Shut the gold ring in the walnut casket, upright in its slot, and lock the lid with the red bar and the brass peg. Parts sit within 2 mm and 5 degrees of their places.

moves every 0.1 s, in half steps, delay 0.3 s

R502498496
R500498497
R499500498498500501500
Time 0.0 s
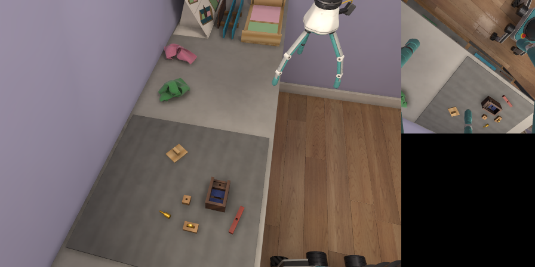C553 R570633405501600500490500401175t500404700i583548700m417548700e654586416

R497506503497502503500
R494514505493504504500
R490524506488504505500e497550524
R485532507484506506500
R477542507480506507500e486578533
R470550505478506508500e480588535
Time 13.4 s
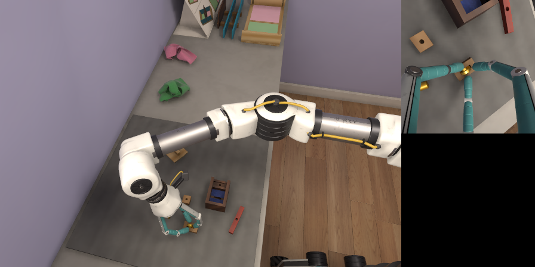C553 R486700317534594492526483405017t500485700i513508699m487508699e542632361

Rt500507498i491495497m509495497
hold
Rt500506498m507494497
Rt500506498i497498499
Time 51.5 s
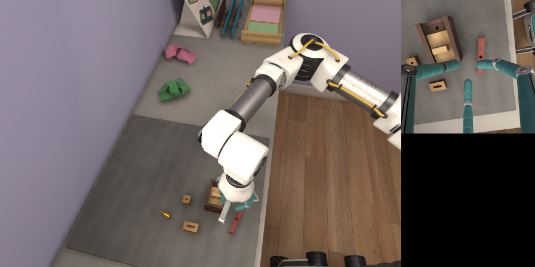C553 R515687324495600502555504416033t500477700i520512700m480511699e565615397

R516514478502458496500
R514518483502460496500
R511528488500464497500
R506536492500470497500
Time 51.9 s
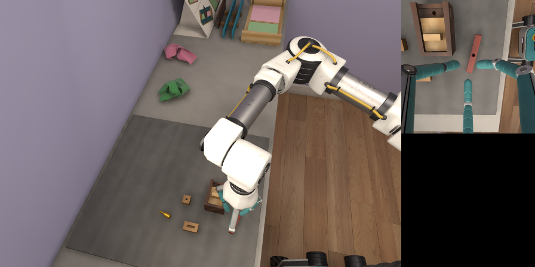C553 R517689320497600501573503431033t500477700i520512700m480511699e563616396

R503542495500476497500
R502540496500482497500
R503534497499488498500
R502522499500492500500
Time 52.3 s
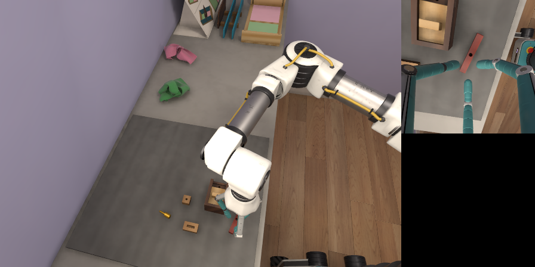C553 R519694318499600501585501447033t500477700i520512700m480511699e562618395

R502512499
hold
hold
hold
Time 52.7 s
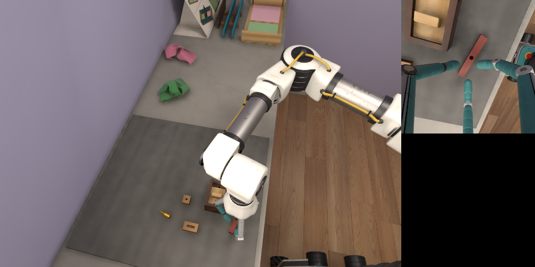C553 R519699318500600501588500453033t500477700i520512700m480511699e562622395

hold
R503500497
R503502497
R503506497
R503510497
R503512497
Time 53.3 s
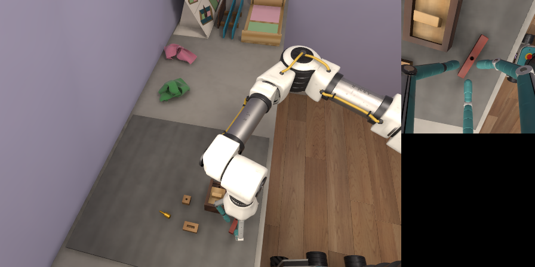C553 R519700318500600501588501453033t500477700i520512700m480511699e561622394

R503512497499500498500
R503512497
R503512497
R503510497
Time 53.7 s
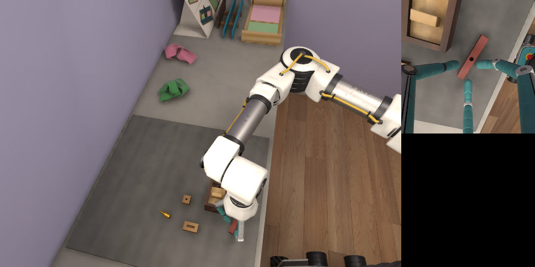C553 R519702318500600501588501453033t500477700i520512700m480511699e561623394

R503508497
hold
hold
hold
